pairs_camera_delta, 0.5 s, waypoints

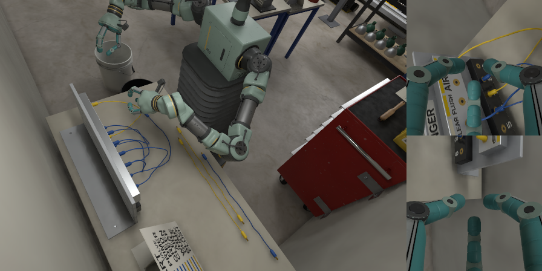R -425 -363 1006, -35 93 11, -81 -24 -53, 26, tips 0 -21 147, 18 11 146, -18 11 146. L -279 -141 944, -76 -17 62, 64 -9 76, 26, tips 0 21 146, 19 -10 146, -18 -11 147. Base. Camera 1018, 20 -53 -83

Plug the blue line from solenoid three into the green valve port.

R: position x=-1 y=+0 z=+0 grip=+1 thumb thumb_x=+0 thumb_y=+0 thumb_z=+0 index index_x=+0 index_y=+0 index_z=+0 middle middle_x=+0 middle_y=+0 middle_z=+0 | L: position x=+58 y=+11 z=+128 rotation rx=-2.2 ry=+7.8 rz=+4.6 grip=+1 thumb thumb_x=+0 thumb_y=+0 thumb_z=+0 index index_x=+0 index_y=+0 index_z=+0 middle middle_x=-1 middle_y=+0 middle_z=+0 | base forward=+0 left=-1 turn_left=+0.0
